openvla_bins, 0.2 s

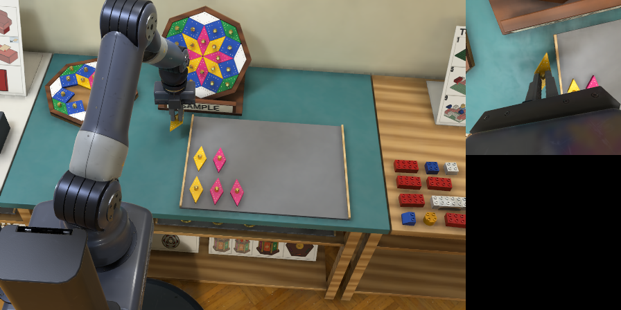R -162 -112 1622, -3 61 79, 100 -1 5, 11. Base. Camera 1296, 4 -61 -79

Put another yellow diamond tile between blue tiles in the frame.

91 122 132 127 135 136 0 128 128 128
